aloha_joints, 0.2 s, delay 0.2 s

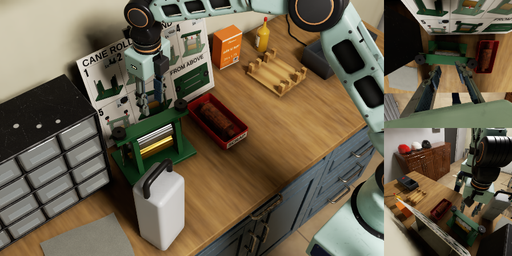R joints 0 45 27 73 -20 67 18, 607 164 1054, 1 0 -100, 17 -99 0, 45. Torso joints 430. Base. Camera -9 615 1876, 45 -44 -77, -68 -73 1
[-0.002, 0.779, 0.469, 1.270, -0.353, 1.168, 0.320, 0.33, 0.430, 0.000, 0.000, 0.000]

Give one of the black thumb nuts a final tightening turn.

[0.090, 0.726, 0.467, 1.370, -0.341, 1.122, 0.239, 0.33, 0.430, 0.000, 0.000, 0.000]
